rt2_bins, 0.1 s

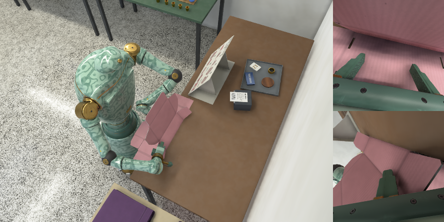R 481 -120 64, -30 85 -44, -9 -48 -87, 0. L 423 26 18, 80 0 -61, 0 -100 0, 100. Base. Camera 984 -718 1715, -31 42 -85, 87 48 -7

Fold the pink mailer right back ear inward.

0 131 127 129 130 140 121 255 128 128 128 128 128 128 23 128 128 128
